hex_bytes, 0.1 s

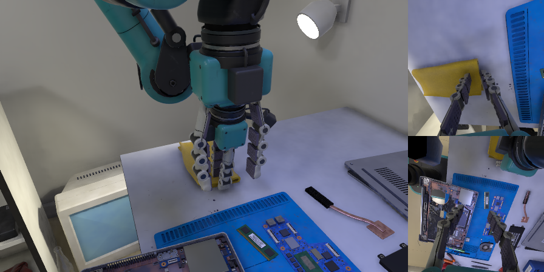R 27 238 327, 0 100 0, 94 0 35, 60. L 22 379 503, -6 98 18, 31 19 -93, 26. Camera 403, -2 49 87, 100 4 0

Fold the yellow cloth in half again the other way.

8008008008008008007B38017E98067FF80080DDAA
